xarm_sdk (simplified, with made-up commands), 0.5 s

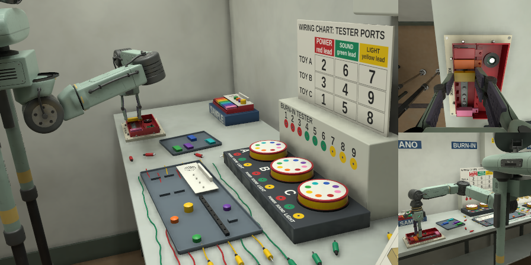R 507 462 66, 0 0 -100, 100 0 0, 44. Base. Camera 420 -1267 522, 20 93 -31, 97 -24 -9
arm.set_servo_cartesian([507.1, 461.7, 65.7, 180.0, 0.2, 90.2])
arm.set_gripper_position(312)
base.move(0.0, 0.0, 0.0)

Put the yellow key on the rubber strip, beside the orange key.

arm.set_servo_cartesian([507.0, 461.7, 51.7, 179.9, 0.1, 90.2])
arm.set_gripper_position(272)
